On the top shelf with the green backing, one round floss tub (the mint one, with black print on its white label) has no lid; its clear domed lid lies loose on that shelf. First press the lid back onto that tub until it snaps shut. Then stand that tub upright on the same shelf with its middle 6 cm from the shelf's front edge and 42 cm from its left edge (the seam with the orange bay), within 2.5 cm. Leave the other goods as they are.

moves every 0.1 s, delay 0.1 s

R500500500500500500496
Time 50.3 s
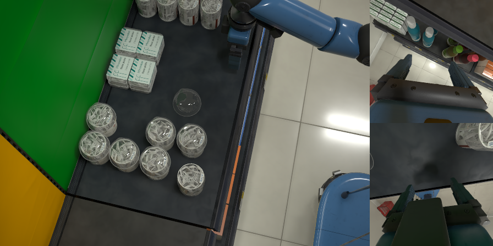C567 R526764413500600500524500597094e600729394 L516761192451587500494497600094e601747236

R498498496500499504500
R494496489500498511500
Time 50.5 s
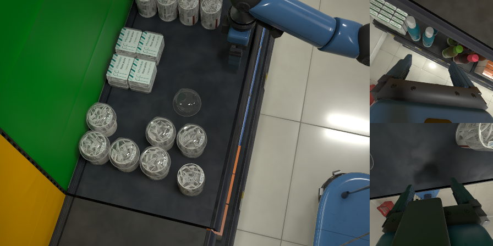C567 R526764412498600500524501597094e601730394 L516762192451587500494497600094e601747236

R487493480501496520500 L501499500
R480488471502494529500
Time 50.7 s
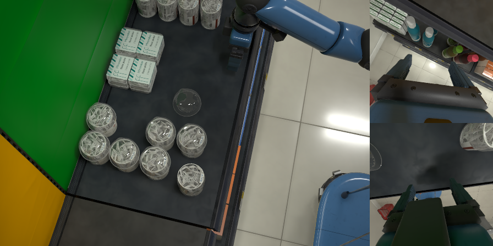C567 R523763408483599500521504598090e605736392 L516761192451587499494497600094e601747236

R473485463503492533500
R468485458505491534500
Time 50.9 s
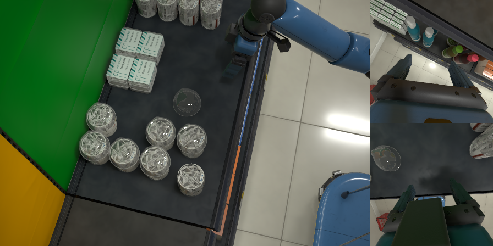C567 R518760400459591499513507599090e611743388 L516761192451587499494497600094e601747236

R465487458506492531500
R465491461506493526500
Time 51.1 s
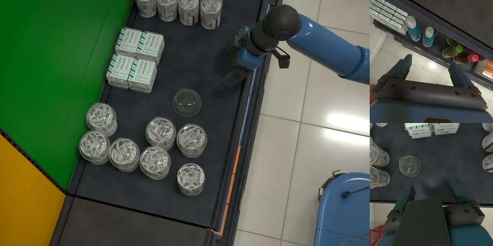C567 R510757390439579499506505600090e616748383 L516761192451587499494497600094e601747236

R469497468505494520500
R477503477504495513500
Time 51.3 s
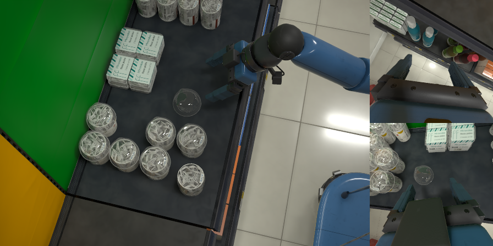C567 R504756382427569499500502600090e618750379 L516761192451587500494497600094e601747236

R486504487503497507500
hold
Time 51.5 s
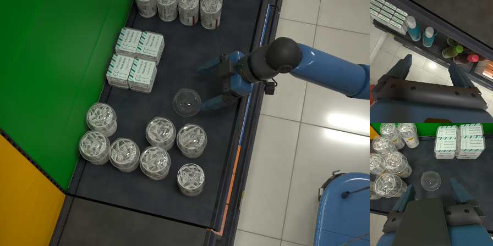C567 R500757379424565499498500600090e619750378 L516762192451587500494497600094e601747236

hold
hold
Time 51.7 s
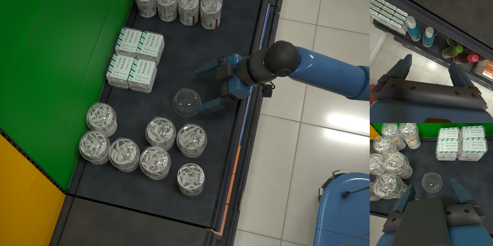C567 R500757379423564499498500600090e619750378 L516761192451587499494497600094e601747236

hold
R494504499
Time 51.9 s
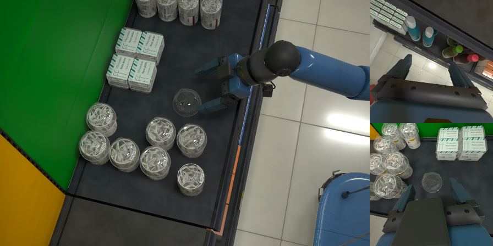C567 R500757379423564499498500600090e619750378 L516761192451587499494497600094e601747236

R489510498
R486515499
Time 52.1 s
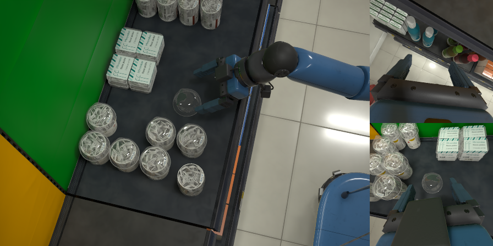C567 R498759379423564499498500600090e618749378 L516761192451587499494497600094e601747236

R486518499
R488517499
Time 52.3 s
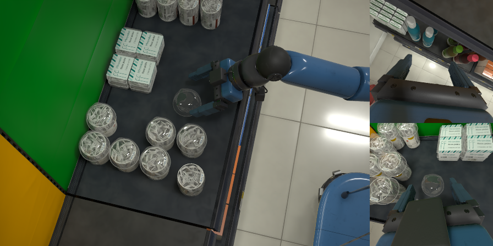C567 R494763378423564499498500600090e616748378 L516761192451587499494497600094e601747236

R492515500
R495511500
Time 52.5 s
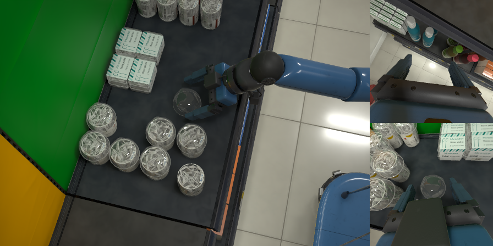C567 R492767378423564499498500600090e615748378 L516761192451587499494497600094e601747236

R497507500
R498503500
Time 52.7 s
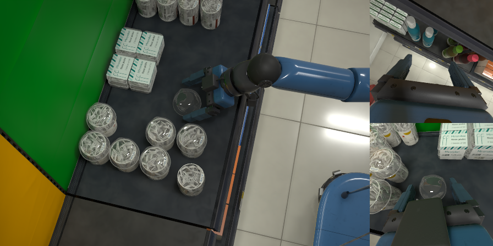C567 R492768378423564499498500600090e615747378 L516761192451587499494497600094e601747236

hold
hold
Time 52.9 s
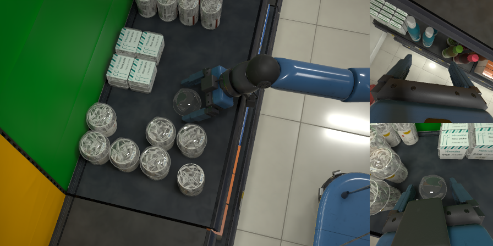C567 R491769378423564499498500600090e615747378 L516761192451587499494497600094e601747236

R501500500500500500460
R501500500500500500460
R501500500500500500460
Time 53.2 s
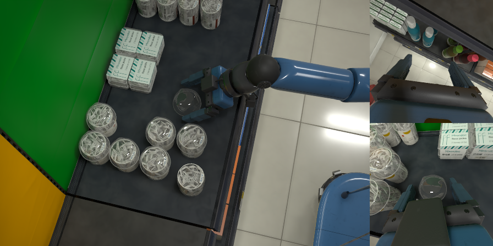C567 R491769378423564499498500600088e615747378 L516761192451587499494497600094e601747236

R500499500500500500460
R500499500500500500460
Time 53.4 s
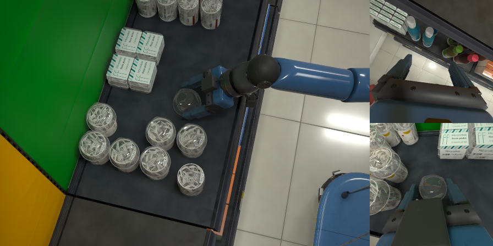C567 R491769378423564499498500600068e615747378 L516761192451587499494497600094e601747236

R500500500500500500490
R500500500500500500490
R501500500500500500490
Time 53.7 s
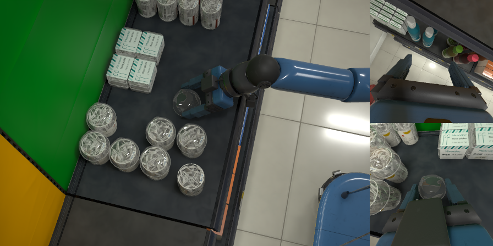C567 R491769378423564499498500600068e615747378 L516761192451587499494497600094e601747236

hold
hold
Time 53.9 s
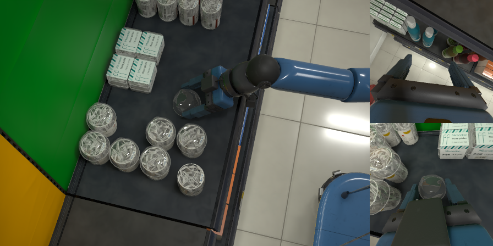C567 R491769378423564499498500600068e615747378 L516761192451587499494497600094e601747236

hold
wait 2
R502490500
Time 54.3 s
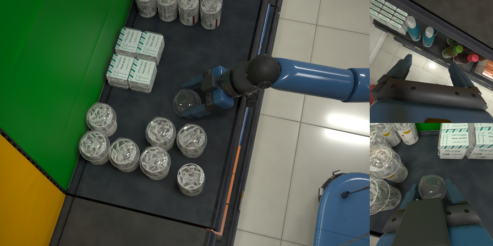C567 R492769378423564499498500600068e615747378 L516761192451587499494497600094e601747236

R505479500
R509467497
